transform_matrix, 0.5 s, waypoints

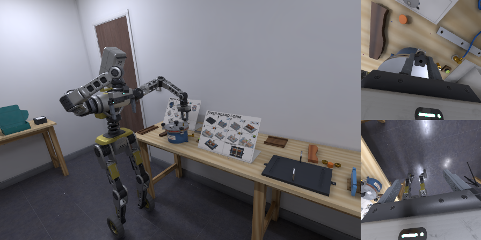R 498 -199 437, 0 0 -100, 0 -100 0, 110. L 304 514 151, 0 0 -100, 98 22 0, 33. Base. Camera 1328 -711 699, -63 71 -33, 77 64 -9
right matrix: 1.000 0.001 0.000 0.498 0.001 -1.000 -0.001 -0.199 0.000 0.001 -1.000 0.437; gripper: 0.110
left matrix: -0.217 0.976 -0.001 0.304 0.976 0.217 0.002 0.514 0.002 -0.001 -1.000 0.151; gripper: 0.033
base: 0.000 0.000 0.000

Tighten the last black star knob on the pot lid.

right matrix: 1.000 0.000 0.000 0.499 0.000 -1.000 0.000 -0.199 0.000 0.000 -1.000 0.437
left matrix: 0.671 0.742 0.000 0.304 0.742 -0.671 0.003 0.513 0.002 -0.002 -1.000 0.148; gripper: 0.023
